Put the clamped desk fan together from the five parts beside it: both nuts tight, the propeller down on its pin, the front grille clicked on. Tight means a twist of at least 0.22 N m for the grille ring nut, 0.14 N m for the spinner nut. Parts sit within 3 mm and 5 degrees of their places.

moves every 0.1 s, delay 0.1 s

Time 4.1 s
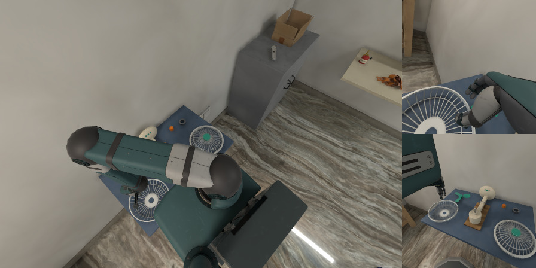C560 R404743301516599496403517519040t515518624i521574626m504574625e427599300

R470521504498499488500t500502500i500496500m500496500
R481516503499499493500t500503500
R492509502t500504499i500495499m500497499
R498504501t500502500i500499500m500499500
hold
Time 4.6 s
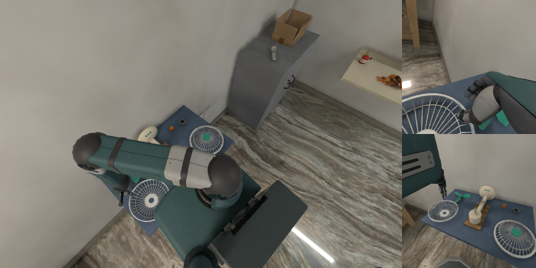C560 R395750302528596495406529518029t515524624i521568625m504569625e426605300

hold
Ri500501500
hold
R500500500
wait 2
R500508499
R499517498
R499521498
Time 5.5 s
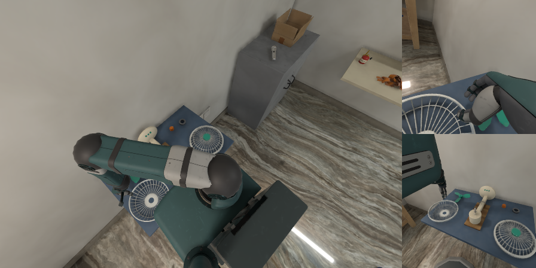C560 R395753302528596495406529518031t515524625i521570625m504570625e425609300

R499520499
R500515500
R500509500
R500504500
hold
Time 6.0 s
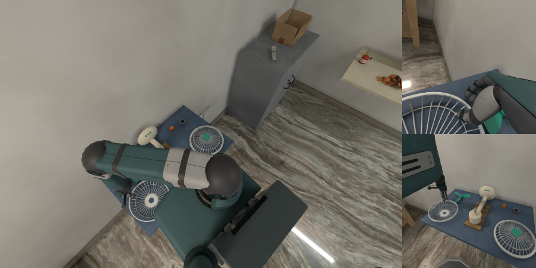C560 R395761301528596494406529518031t515524625i521570625m504570625e426616299

hold
Rt500505500i500495500m500495500
hold
Rt500505500i500494500m500495500
Rt500505500i500494500m500495500
Rt500504500i500494500m500495500
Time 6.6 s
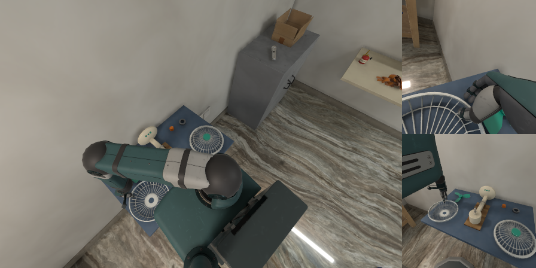C560 R395761301528596495406529518019t515529625i521563626m504564625e426616299

Rt500504500i500494500m500495500
Rt500505500i500494500m500495500
Rt500505500i500494500m500495500
Rt500505500i500494500m500495500
Rt500505500i500494500m500494500
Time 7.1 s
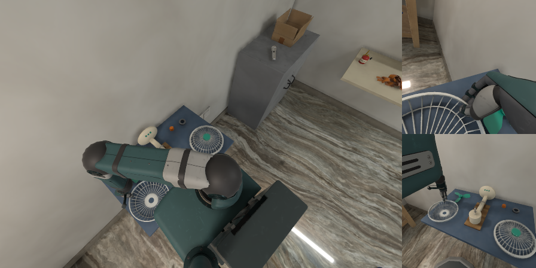C560 R395761301528596495406529518004t515536625i521554626m504556626e426616299

Rt500505500m500494500
R500497500500499500500t500507497i499494497m500498498
R500493500t502521491i498486493m500495496
R500489500500500499500t504533482i498478488m501491493
R500486500t505535481i499476487m501490494
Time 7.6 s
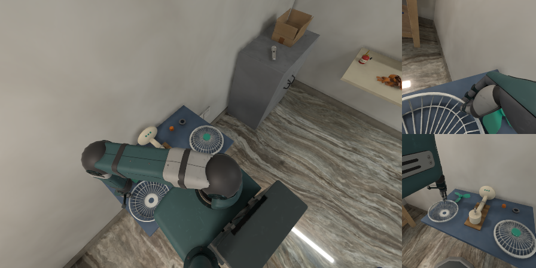C560 R395759301528596495406529517000t515538624i519552625m504553625e426613299

R500487500500500498500
R499489501
R500494500
R500497500500500499500
hold
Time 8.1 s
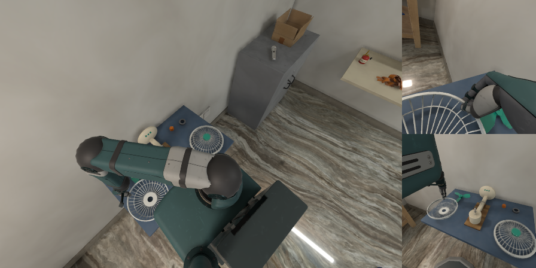C560 R395754301530595495406530517000t515539624i520552625m505553624e425609299

hold
R500499501
R501498501
R501495504500501499500
R502491508500502499500
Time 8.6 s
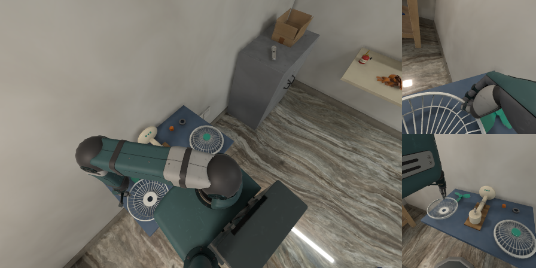C560 R395753302530595495406531517000t515539624i520552625m505553624e426608300

R505482518500505500500
R508474528500507500500
R511470536500509499500
R514469541500510499500
R517470544500511499500
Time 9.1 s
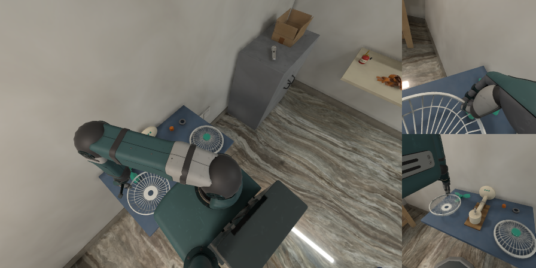C560 R398742315529595491409530528000t515539624i520552625m505553624e430595311

R519471545500512499500
R522474545500512499500
R525476546500512499500
R528479546500513499500
R530481545500513499500
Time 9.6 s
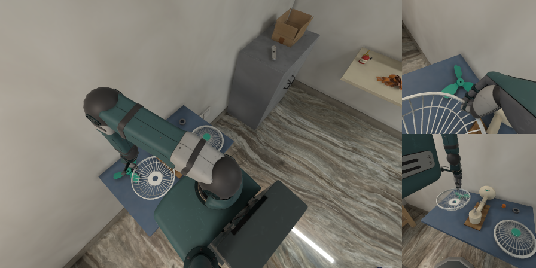C560 R410727337526595485418530548000t515539624i520551625m505553624e441582326

R533484544500513499500
R536486544500513499500i498476487m499491496
R539489542500514499500
R540492541500514499500
R541497537500513499500
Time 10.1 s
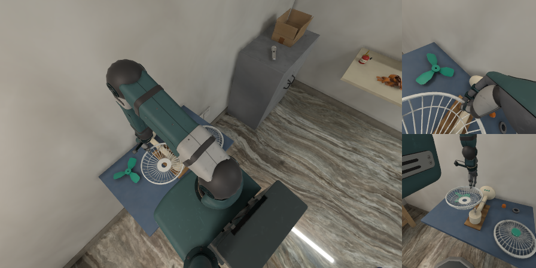C560 R428720359521595478433530567000t515539624i521551625m503552624e456575340

R540501533500512499500
R535504526500510499500m502492496
R527505519500508499500
R516504511
hold
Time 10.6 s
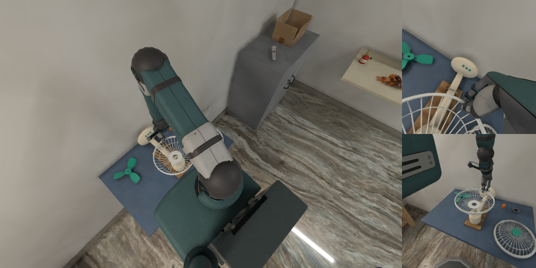C560 R445721373517595474447531579000t515539624i521551625m504553624e465577349

R502500502500501500500
hold
hold
hold
hold
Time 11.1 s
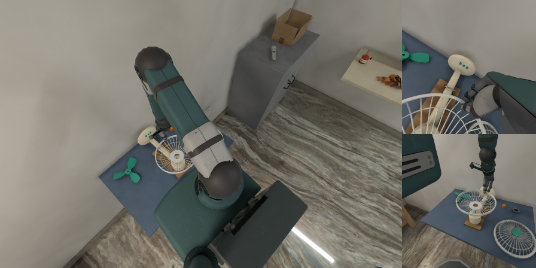C560 R445721373517595475447530579000t515539624i522551625m504553624e466577349

hold
hold
R500503499500499500500t506534481i497477488
R499507498
R497511498501499500500
R497514498502499501500
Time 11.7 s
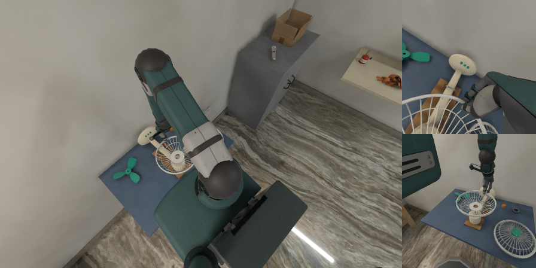C560 R445724373517596476446529579000t515539624i521551625m504553624e465579350

R498514498502499501500
R498512498501499500500
R499510499
R500507500
R500505500
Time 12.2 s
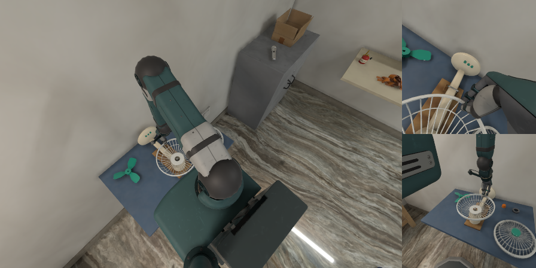C560 R444731372516596478445527579000t515539624i521551625m504553624e463585351

R500504500
hold
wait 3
Rt507535481i497477487
hold
hold
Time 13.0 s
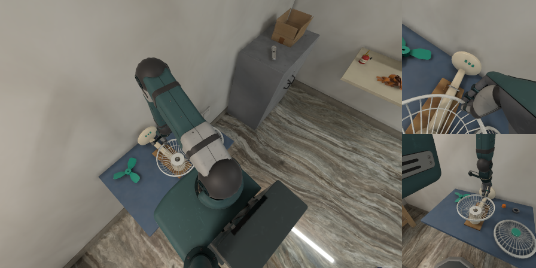C560 R444732372516596478445527579000t515539624i521550625m504553624e463586351

R500501501
R499502501
R499503502500501500500
R499503502
R499505501
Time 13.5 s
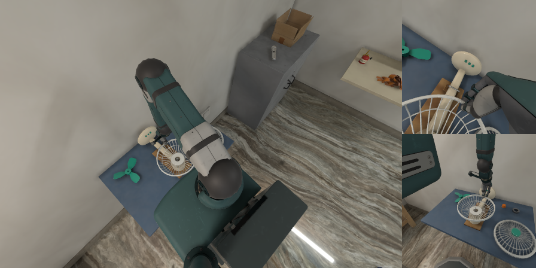C560 R443733373515596478445527579000t515539624i522550625m504553624e463588351

R499506500
R500507500
R500507500
R501506500t508535481m500492497
R501505500
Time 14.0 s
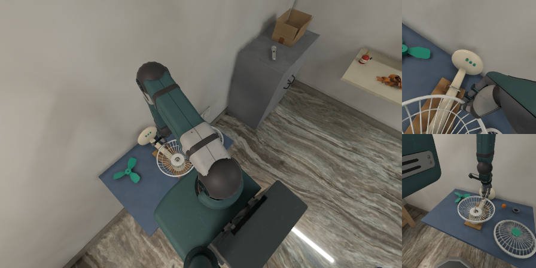C560 R443737373515596478445527579000t514539624i522550625m504553624e462591352

R501504499
R501504499
R501504499
R501504499500501500500
R501504500
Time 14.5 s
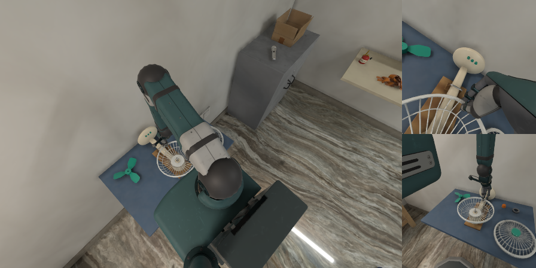C560 R443739372515596478445527579000t515539624i522550625m503552625e462594353

R500504500
R500502500
hold
hold
Rt505519492i498488494m501496498
Rt499500500i500499500m500499500
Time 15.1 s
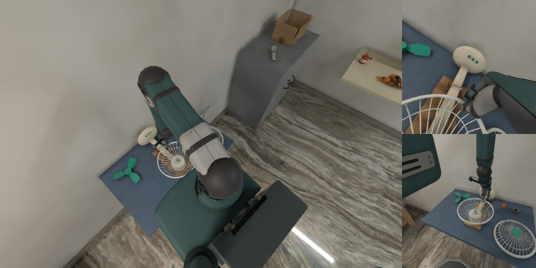C560 R443740372515596478446527580000t515539624i521550625m503552625e462595353

Rt500498500i500502500m500502500
Rt500497500i501504500m499505500
Rt501491500i501514501m500511500
Rt501486499i500518499m500514500
Rt501490500i500513500m501511500
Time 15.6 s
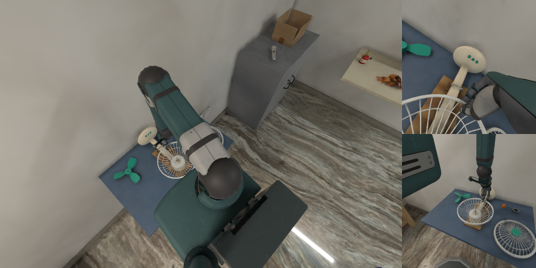C560 R443740372515596478446527579013t514532624i522559626m503560625e462595353

Rt500496500i499505500m501505500
hold
hold
Rt500501500
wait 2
R500496500
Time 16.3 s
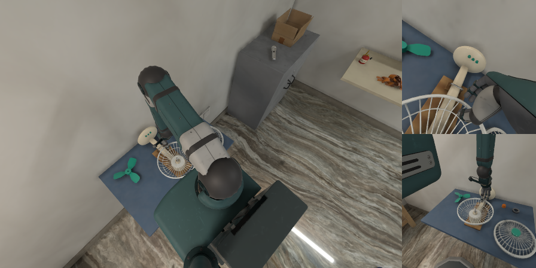C560 R443740372515596478446527579027t515525624i521568626m504568625e462595353

R500492501
R501490503
R502490504500501500500
R503491508500502500500
R504493514501503501500
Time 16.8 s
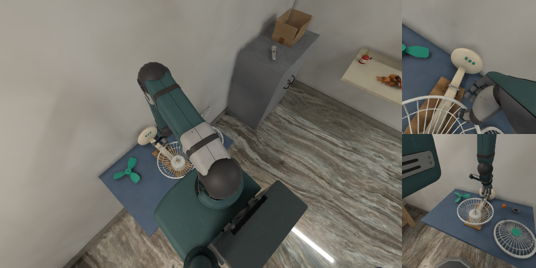C560 R444736374515596478447527580027t515526624i521568626m504568625e463590353

R508496526503505502500
R512500538504507503500t500494500i500506500m500506500
R515505546505508503500t500482500i500518500m500518500
R516510550506508503500t500480500i500520499m500519500
R516514551507508503500i500514499m500515500
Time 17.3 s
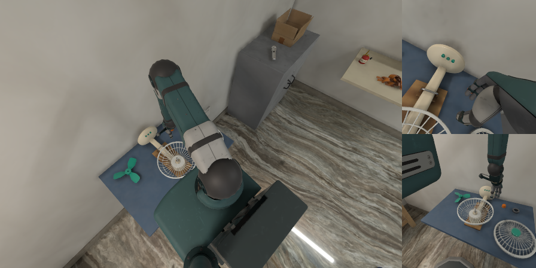C560 R450737395508598483456518588055t515512625i521582626m504582625e472595359

R517516550507507503500i500506500
R517517549507507503500
R517518549507507503500
R516521549507506502500
R515523547507505502500
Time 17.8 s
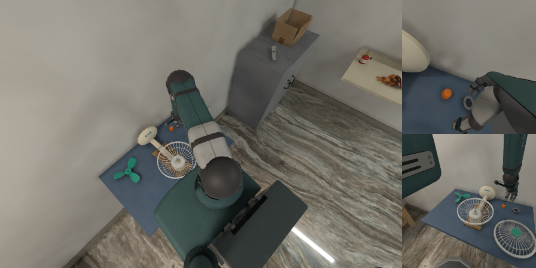C560 R459748424501600495469505595069t515505624i521589626m504589625e481612365

R513523541506504502500
R512522533504503501500
R507515520502502500500
R503508508
R501503502
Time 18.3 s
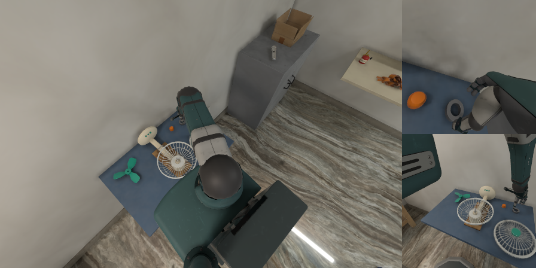C560 R462756436500600499473501596069t515505624i521588626m504589625e486628364

hold
hold
R500501500
hold
hold
hold
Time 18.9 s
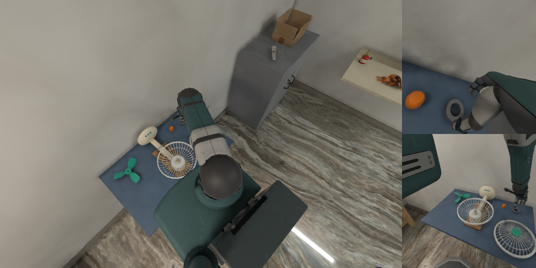C560 R463756436500600500473500596069t515505624i521588626m504589625e487629364

R500509500
R500519500
R499524499
R499523499501500501500
R500517499
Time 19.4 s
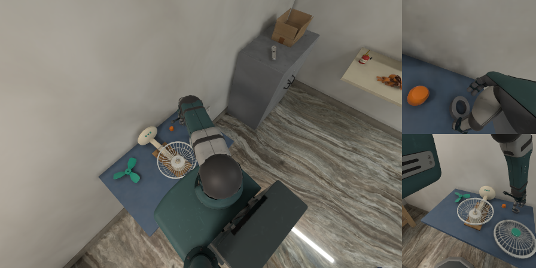C560 R462765436500600500473500596069t515505624i521588626m504589625e487640361

R500510500
R500504500500500500500
hold
hold
Rt500507500i500496500m500495500
hold
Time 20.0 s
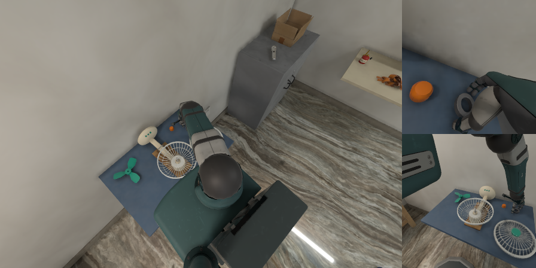C560 R462768436500600500473500596069t515505624i521588626m504589625e488643360

Rm500495500
Rt500505500i500496500m500495500
Rt500504500i500496500m500495500
Rt500504500i500496500m500495500
Rt500504500i500496500m500495500
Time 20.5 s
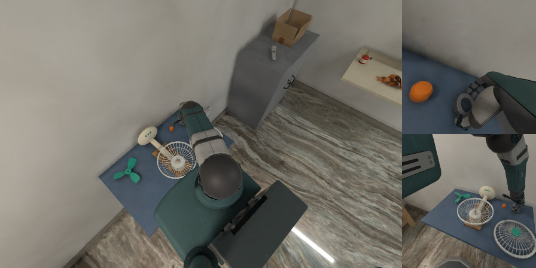C560 R462768436500600500473500596051t515514624i521581626m504580625e488643360

Rt500504500i500495500m500495500
Rt500499500i500495500m501500500
Ri500495500m500501500
Rt501511499i500494499m500496499
Rt502525495i500488497m500492498
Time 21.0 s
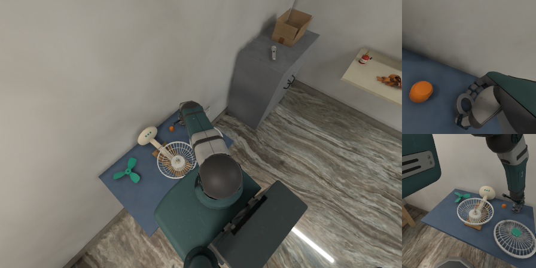C560 R462768436500600500473500596048t515514624i521576626m504578625e488643360

Rt503534491i500482495m500489497
Rt502531492i499481496
Rt502531491i499479495m500488497
hold
hold
R500496499
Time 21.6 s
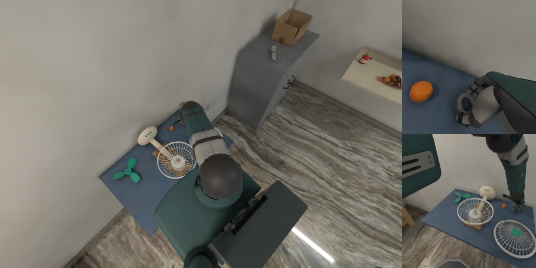C560 R462768436500600500473500596044t515518624i521577625m503577625e488643360

R500491497
R499480490500499500500
R499468482
R500461472500498500500
R500461464
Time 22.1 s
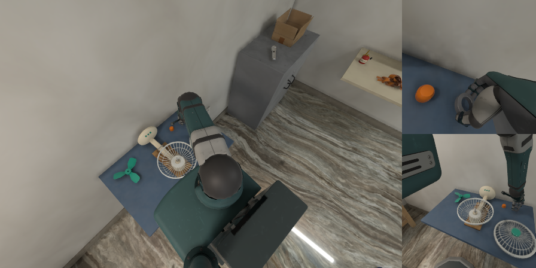C560 R462758430500600501472499596044t515518624i521577625m503577625e485623365

R500464459499498500500
R499468456499497499500
R499472453499496499500
R499476450499496500500
R499480448499496500500
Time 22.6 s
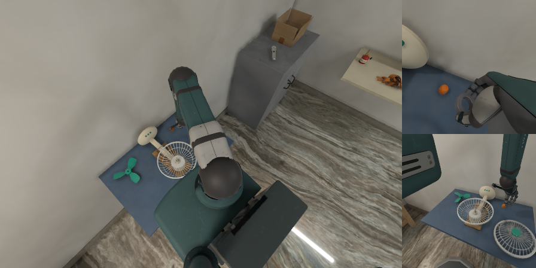C560 R462739405500600501466499594044t516518624i521577625m503577625e481599364

R499482447499496500500
R499485447499495500500
R498487446499494500500
R498489445499494500500
R499491445499493500500
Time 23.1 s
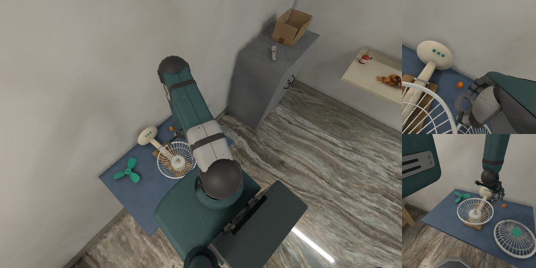C560 R462731379500600501458499591043t516518624i521577625m503577625e474590359

R499494444499492500500
R498496446499492500500t501530492m502487497
R498501458500493500500
R498505472500495500500
R499508484499497500500
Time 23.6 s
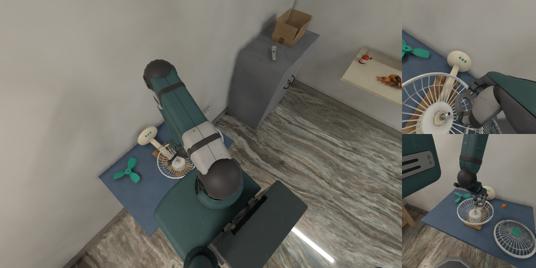C560 R461729353500600501446499584044t515518624i522576625m504577625e465593355

R499510490
R499514494500499500500
R499518496500499500500
R500516499
R500512500
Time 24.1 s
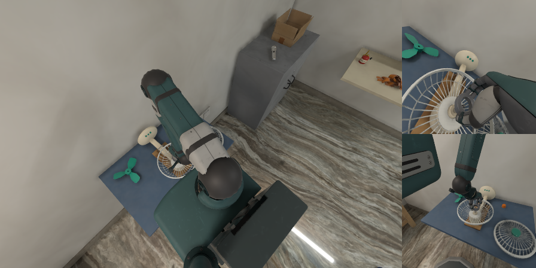C560 R461736349500600500444500583044t515518624i522576625m504577625e462602355

R500507500
hold
hold
hold
hold
R501503499
